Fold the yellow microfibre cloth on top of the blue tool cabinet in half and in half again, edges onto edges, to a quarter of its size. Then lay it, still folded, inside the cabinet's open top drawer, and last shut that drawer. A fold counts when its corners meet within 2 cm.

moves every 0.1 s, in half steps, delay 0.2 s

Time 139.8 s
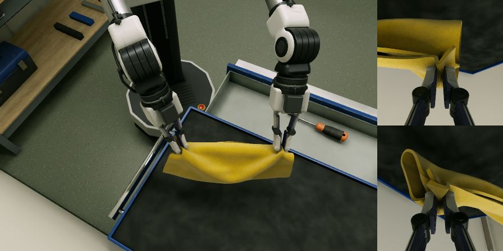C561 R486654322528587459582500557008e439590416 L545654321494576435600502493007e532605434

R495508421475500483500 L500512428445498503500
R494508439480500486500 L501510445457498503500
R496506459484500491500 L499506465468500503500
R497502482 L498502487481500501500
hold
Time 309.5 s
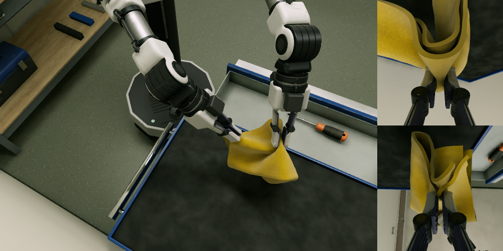C561 R519656330566572479530501595004e445605411 L545653324494583444600505498009e532606433

hold
R491506504 L492510507499500495500
R485514503501498503500 L483522506497500489500
R478522499501496503500 L474536506495500481500
R473526498501496503500 L467542504494502478500
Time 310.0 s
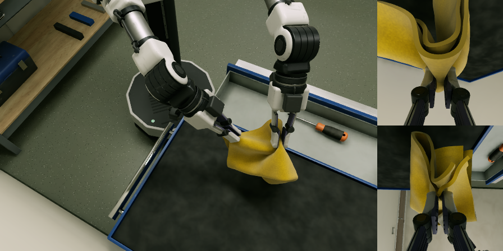C561 R519657330566572479530501595004e445605411 L544655324496583444600504497009e532606433

R468528500501496503500 L464544502498502480500
R462526501 L460542502500500484500
R459522504 L458540506502498488500
R458520506 L453536505503498490500
R454520508 L453534505507500492500
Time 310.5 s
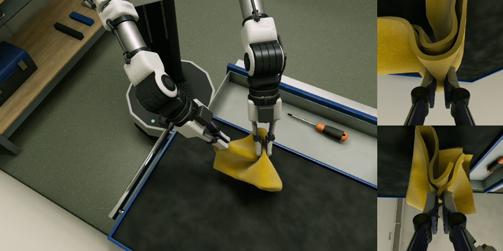C561 R512663328565574481527500596004e442606409 L536665324507581442599489497009e523603433

R455518506 L451534504507500492500
R458520506 L453536505506500494500
R459522507 L453536505505498496500
R459520507 L456536505505498499500
R460520505 L458538506
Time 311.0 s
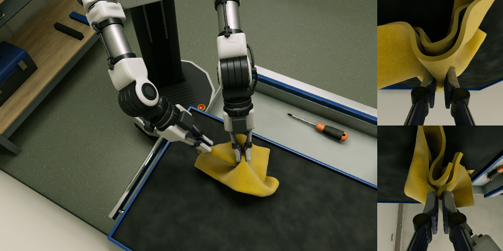C561 R501669329565574481527500596004e437601408 L525675324513583446598483497009e515608431

R462522506 L458540506503500499500
R462524506 L458540506503500499500
R462524506 L456538505502500504500
R463526504 L459538507
R469522505502500501500 L468530507500500504500
